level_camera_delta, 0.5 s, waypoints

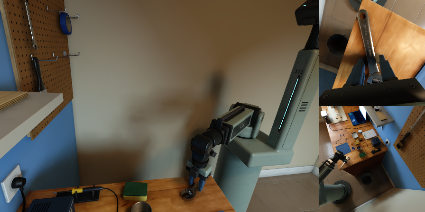R 214 557 568, 7 99 7, 73 -1 -68, 37. Camera 577, 3 33 94, 100 -8 0

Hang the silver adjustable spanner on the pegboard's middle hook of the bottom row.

R500506499500500500463
